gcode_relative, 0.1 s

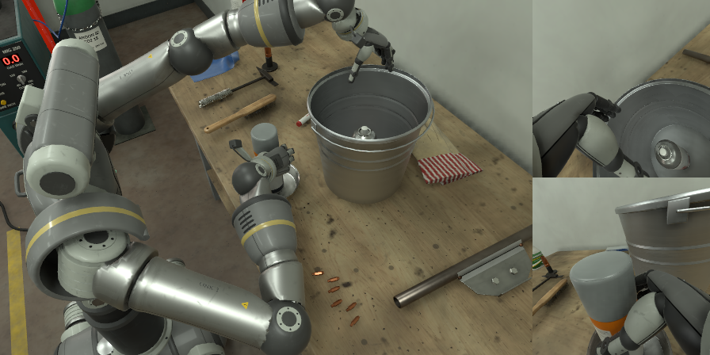R 526 34 134, 0 77 -64, 100 0 0, 75, tips 13 -4 104, 18 84 105, 3 85 105, -11 81 102, -23 80 90. L 768 -36 324, -7 0 -100, -100 0 7, 81, tips 13 10 103, 18 -89 104, 3 -90 105, -10 -90 102, -24 -88 86. Camera 279 -689 886, 21 64 -74, 90 -42 -11

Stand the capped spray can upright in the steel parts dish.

T1 G91 G1 X0.0 Y0.0 Z0.0 A0.0 B0.0 C0.0 S80.1
